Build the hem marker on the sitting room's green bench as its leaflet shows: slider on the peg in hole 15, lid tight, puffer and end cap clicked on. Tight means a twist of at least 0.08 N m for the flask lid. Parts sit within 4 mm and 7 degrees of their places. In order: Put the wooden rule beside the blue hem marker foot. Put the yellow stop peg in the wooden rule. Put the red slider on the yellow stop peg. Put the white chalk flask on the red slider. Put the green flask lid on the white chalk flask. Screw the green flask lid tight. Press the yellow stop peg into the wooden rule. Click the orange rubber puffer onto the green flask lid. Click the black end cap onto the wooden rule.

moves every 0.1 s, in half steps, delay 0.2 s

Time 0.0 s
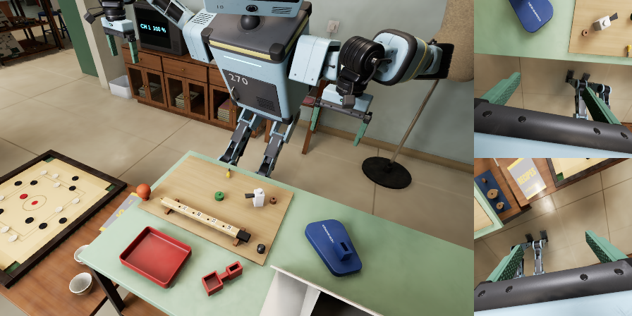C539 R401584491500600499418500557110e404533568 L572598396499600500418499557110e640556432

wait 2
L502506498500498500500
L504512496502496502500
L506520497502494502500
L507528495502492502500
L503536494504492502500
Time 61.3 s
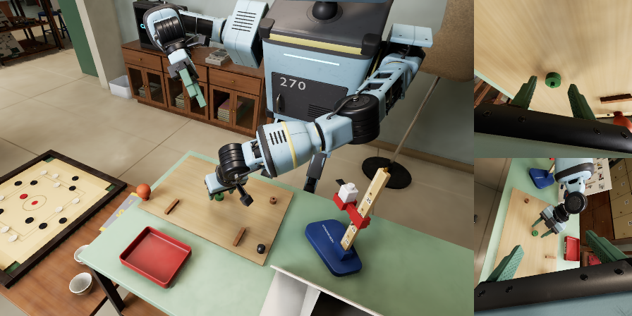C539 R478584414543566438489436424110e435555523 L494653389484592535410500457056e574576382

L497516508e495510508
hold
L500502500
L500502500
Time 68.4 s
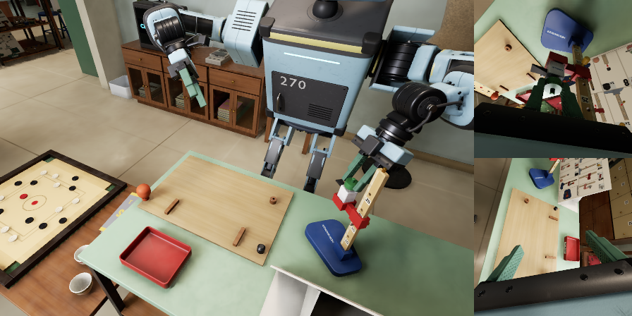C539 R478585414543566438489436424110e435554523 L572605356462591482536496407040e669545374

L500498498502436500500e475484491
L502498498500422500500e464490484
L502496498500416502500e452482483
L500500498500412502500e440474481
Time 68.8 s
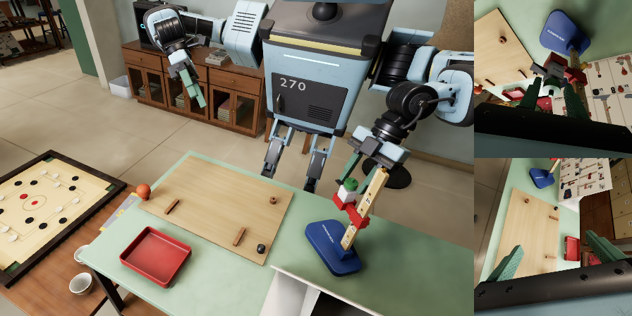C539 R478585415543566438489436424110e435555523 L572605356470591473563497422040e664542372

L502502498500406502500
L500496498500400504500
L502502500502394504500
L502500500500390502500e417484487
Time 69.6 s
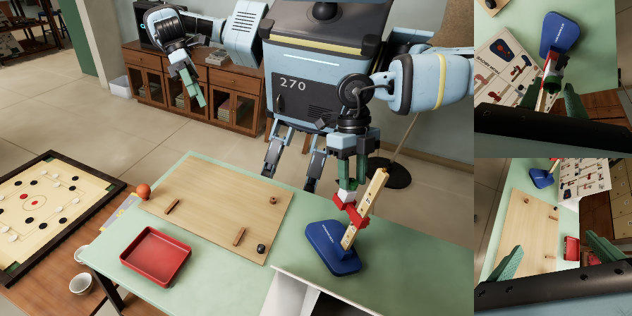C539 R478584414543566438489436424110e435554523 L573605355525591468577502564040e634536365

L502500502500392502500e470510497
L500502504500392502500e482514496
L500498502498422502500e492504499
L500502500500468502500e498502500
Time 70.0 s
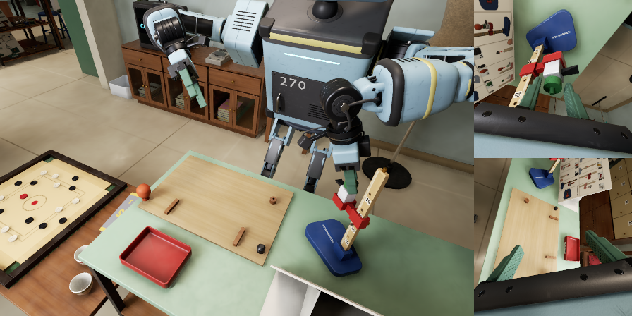C539 R478584414543566438489436424110e435554523 L573605356539592496505502600040e627538364

hold
hold
L498498500498502498487
L496500500498512498500
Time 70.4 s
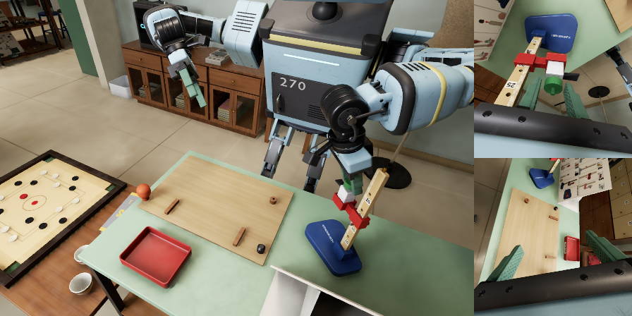C539 R478585415543566438489436424110e435555523 L573605356539592502490502599040e627538364

L498500500500548498500
L500500498502586498500
L500502496502604496500e520490502
L498502498500608496497e528486505
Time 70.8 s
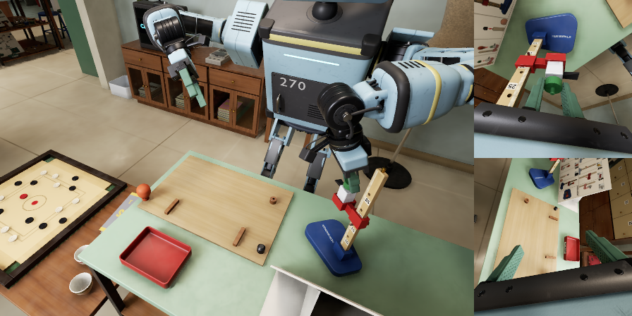C539 R478585414543566438489436424110e435555523 L573605356539592492515503599030e627538364

L498502498500610496500e542492505
L498502498502610496500e558498504
L498500498502608496500e568502506
L500502500502608496500e578510509
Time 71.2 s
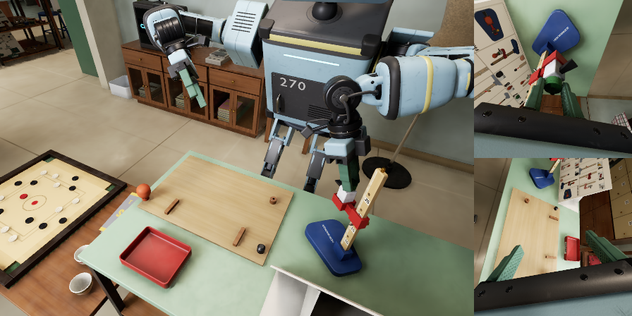C539 R478585415543566438489436424110e435555523 L572605355520591463588500548030e636536366

L498502500502608496500e583516511
L498502500500604496500e583516515
L498502500500598496500e574508520
L500502502502592496500e566512521
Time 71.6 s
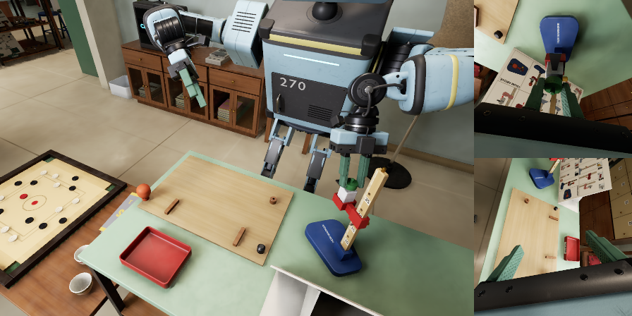C539 R478584415543566438489436424110e435554523 L572605355494591459598498480030e652538368

L500500502502586496500e556520518
L498500500502582498500e545520515
L498502500500580498500e533518512
L498502500500558498500
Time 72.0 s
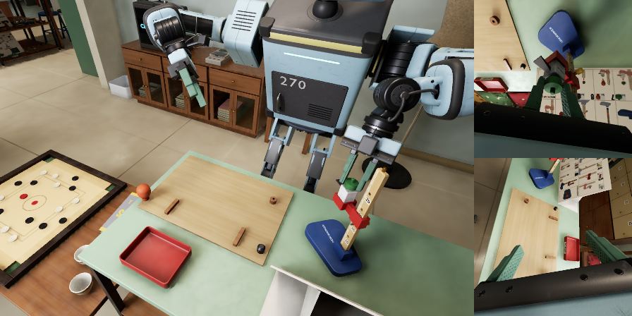C539 R478585414543566438489436424110e435554523 L572606356470592475558497418030e665542372

L500502500500526500500
L500500500500506500500
hold
hold
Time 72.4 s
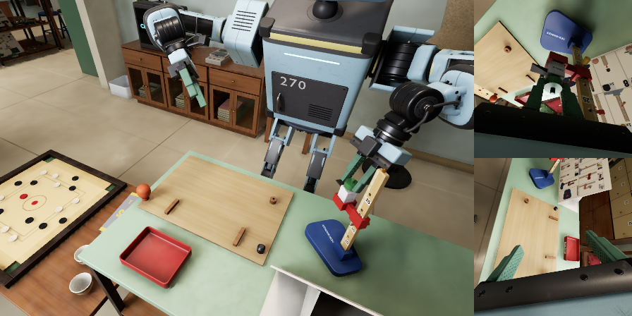C539 R478585415543566438489436424110e435554523 L572606356464592483534496406030e667543373

L500502500500500500511
L500502500500492500500
L500500498500466500500
L500498498500438502500
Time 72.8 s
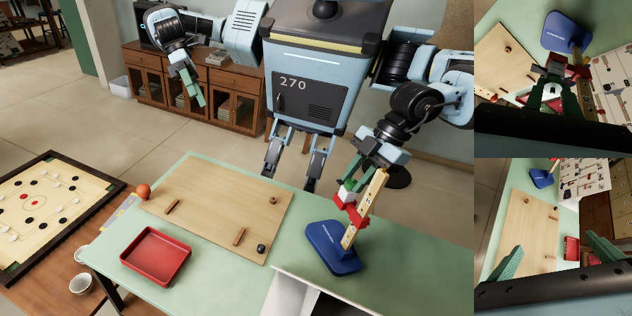C539 R478585414543566438489436424110e435554523 L572606356465592481540496408030e667543373

L500498498500422502500
L500498498500416502500
L502500498498412502500
L502500500498406502500
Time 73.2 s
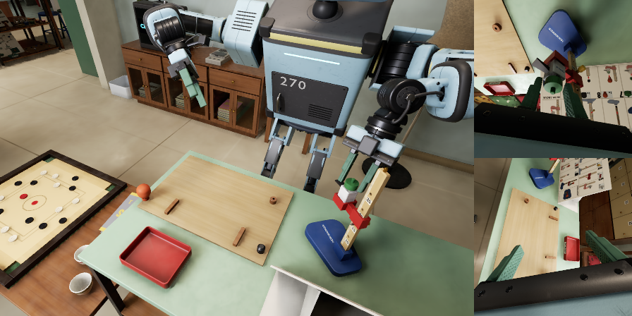C539 R478585414543566438489436424110e435554523 L572605355477592467579497438041e660541370

L502500500500398504500e419478483
L502500500500394504500e417478487
L502500500498392504500e419486489
L502500500498390504500e424494492
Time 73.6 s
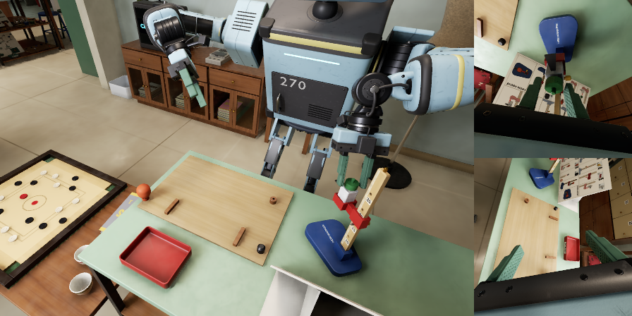C539 R478585414543566439489436424110e435555523 L572605355504591459600499508041e644536367

L502500502498390504500e434498495
L502500502500390504500e446504496
L502500502500390504500e458510495
L502500502500392504500e470510497
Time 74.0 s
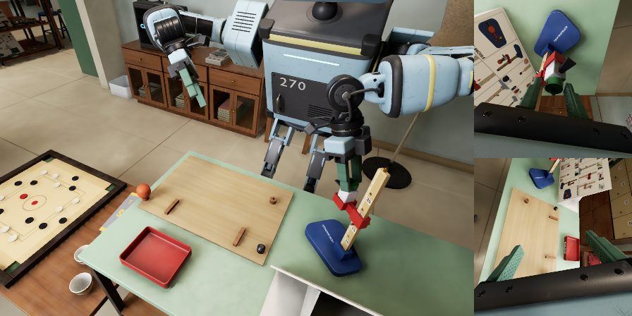C539 R478585415543566438489436424110e435555523 L573605355534591477553502584041e630536365

L500502502498394502500e480508498
L500502502498424502500
L500498500500466502500
hold
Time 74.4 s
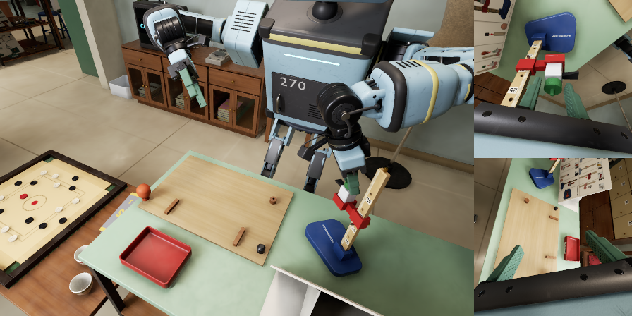C539 R478584414543566438489436424110e435554523 L573605356540592499494503600041e625538365

hold
L498500500498502500486
L498500500498510500500
L500502498500548498500
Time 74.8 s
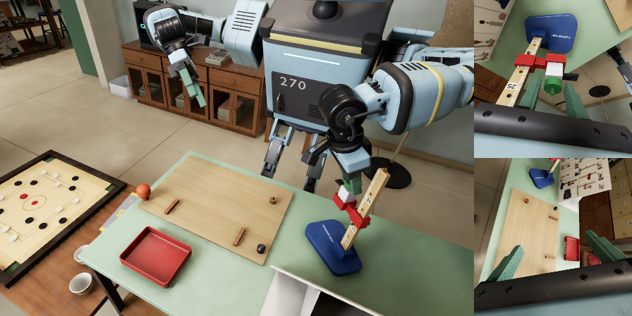C539 R478585414543566438489436424110e435554523 L573605356540592501491503600035e626538364

L500502498502586496500e510490503
L500502498502604496500e520486504
L500502496502608496500e534492502
L500502496502610498500e546496503
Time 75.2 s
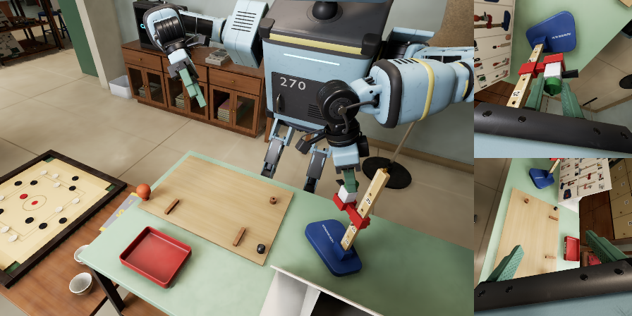C539 R478585415543566438489436424110e435555523 L572605355534591477552502585030e627536365

L498502496502610496500e558498504
L498502498500610496500e566504505
L498502498500610496500e578508509
L500502500502606496500e583512513
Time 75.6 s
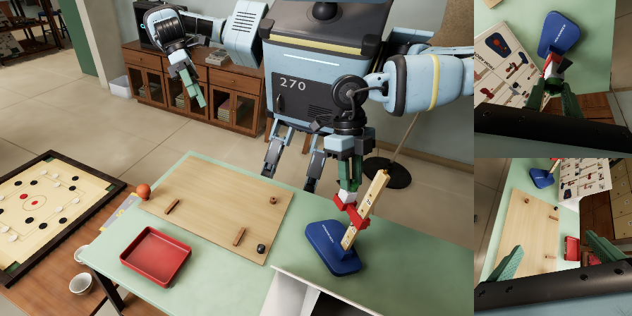C539 R478585415543566438489436424110e435555523 L572605355513591460596499529030e639536366

L500504502502604496500e585518517
L498502500502598496500e576510521
L498502500500592496500e566514519
L498502500500586498500e556518518
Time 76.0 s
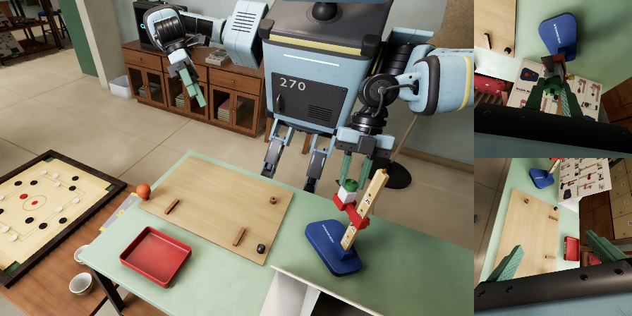C539 R478585415543566438489436424110e435555523 L572606356484591462589497454030e656539370

L500502500502582498500e547520515
L500502500502580496500e533516512
L500502500500558498500
L500502500500526500500
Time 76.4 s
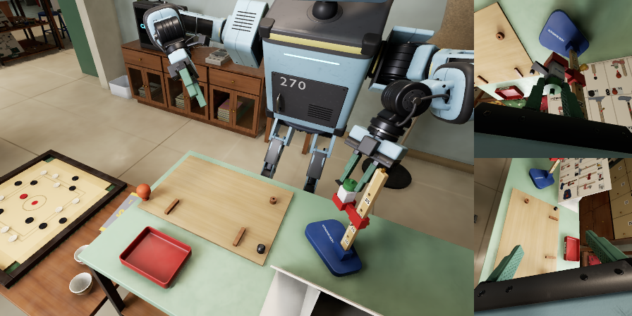C539 R478584414543566438489436424110e435555523 L572606356466592480545496411030e666542373

hold
hold
hold
L500502500500498498511
L500502498500492498500
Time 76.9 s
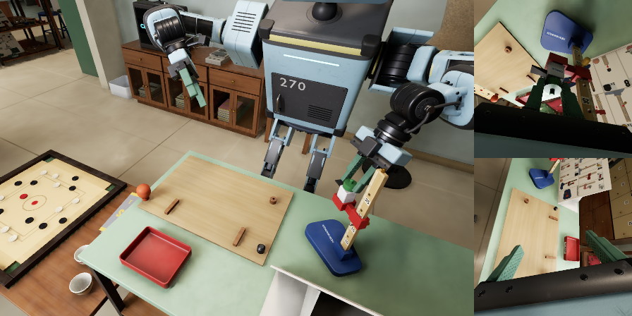C539 R478585415543566438489436424110e435555523 L572606356464592483534496406030e667543373

L500500498500466500500
L500496500498438502500
L500494500498422502500
L500496500498416504500
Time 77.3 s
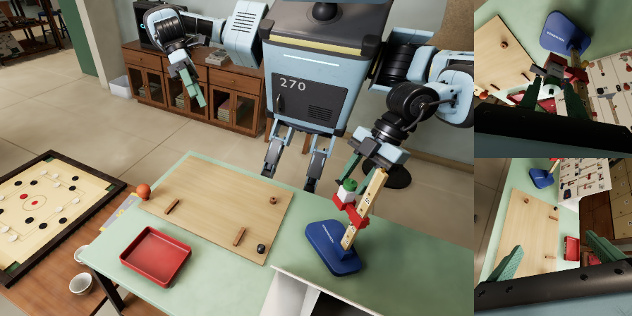C539 R478585414543566438489436424110e435555523 L572606356470592475556496417041e665542372

L500500498500412504500
L500502498500406504500
L502500498498400502500
L502500500498394502500
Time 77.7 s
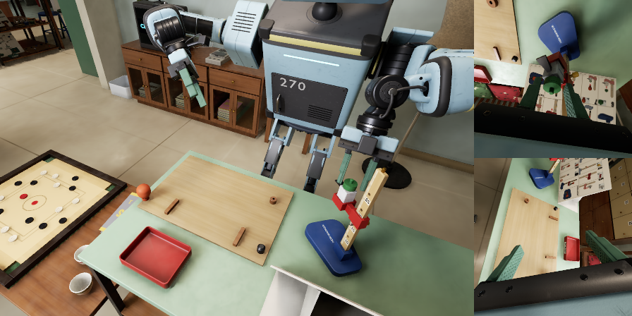C539 R478585414543566438489436424110e435555523 L572606355489591460595498469041e653538368

L502500502500392504500e419486489
L504500502498390504500e426490492
L504500500498390504500e436498495
L502502500500390504500e448504496
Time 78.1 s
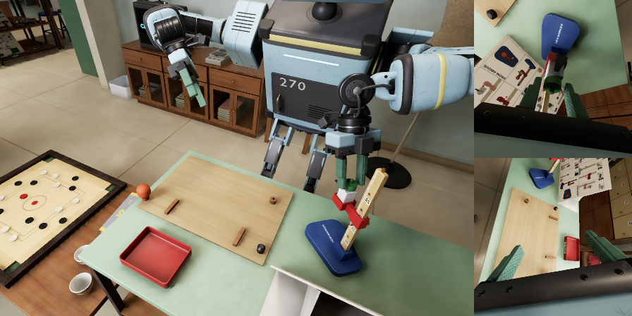C539 R478584414543566438489436424110e435555523 L572605355520591463588500547041e636535366

L502502502500390504500e458510495
L500496502498392504500e470508497
L502500502498392504500e482508498
L502504502500424502500
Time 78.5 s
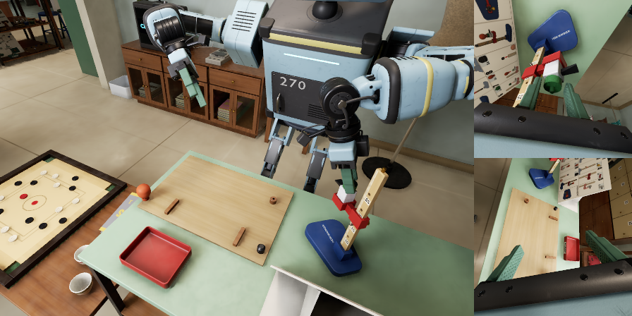C539 R478584414543566438489436424110e435554523 L573605355538591487526503597041e627537365

L500498500500468500500
L500498500500494500500
hold
L500500500500502500486
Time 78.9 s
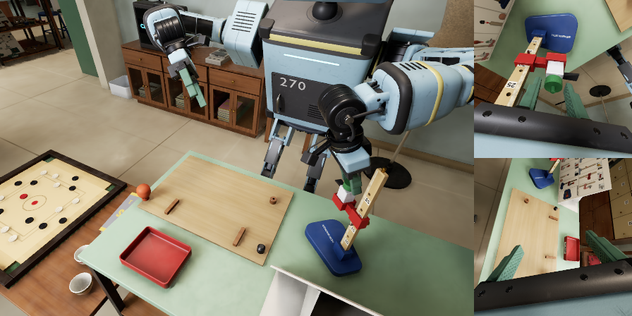C539 R478584415543566438489436424110e435555523 L573605356540592501491503600041e625538364

L500502500498500498500
L498502500
L496502500500530496500
L498502498502574496500
L498502498502602496500e514488504
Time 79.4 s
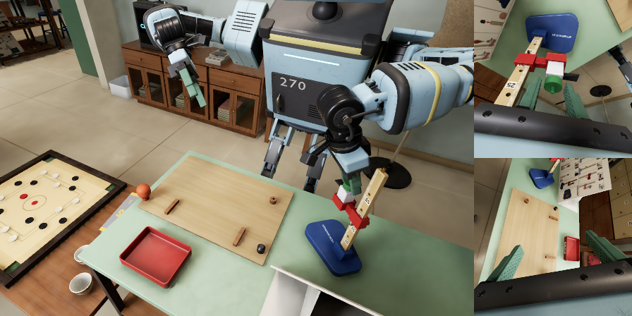C539 R478585414543566438489436424110e435555523 L573606356541591499493504600037e624538364

L498500498502608496500e526486503
L498500498504608496500e538490502
L498502496504608496500e550494504
L500504498505610494500e562502505
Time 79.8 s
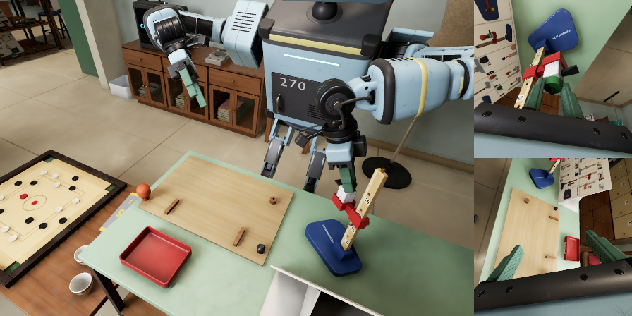C539 R478584414543566438489436424110e435554523 L572605355530590469570501571029e630536365

L498500500505610494500e574504506
L498500500504608496500e581510509
L500502500504606496500e585514513
L500504502502602496500e581520517
